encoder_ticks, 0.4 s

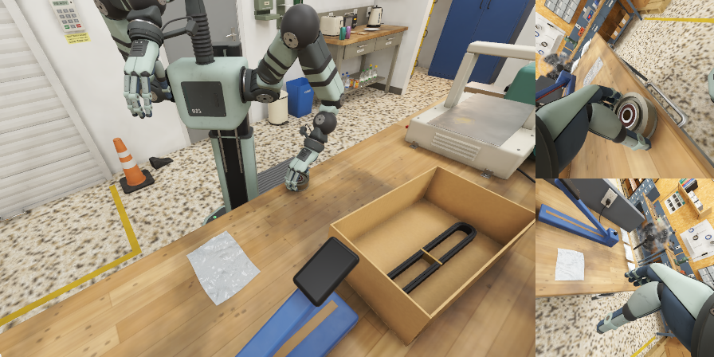R joints 157 -5 67 77 72 -34 -9, 463 44 335, 0 0 -100, 100 0 0, 81, tips 13 -10 103, 18 89 104, 3 90 105, -11 90 102. L joints 138 19 -62 136 -66 -9 -92, 310 343 16, 1 1 -100, -75 66 0, 70, tips 13 5 105, 18 -78 105, 3 -76 105, -11 -71 102. Torso joints 696. Camera 933 357 522, -77 -14 -62, -14 99 -5
3830,1997,2812,2926,2868,1659,1946,81,13,-10,103,18,89,104,3,90,105,-11,90,102,3621,2260,1347,3597,1302,1949,996,70,13,5,105,18,-78,105,3,-76,105,-11,-71,102,696

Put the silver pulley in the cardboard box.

3831,2000,2814,2930,2869,1659,1948,81,13,-10,103,18,89,104,3,90,105,-11,90,102,3667,2222,1314,3600,1297,1904,1035,55,13,-24,106,17,-57,104,4,-63,104,-11,-67,102,696
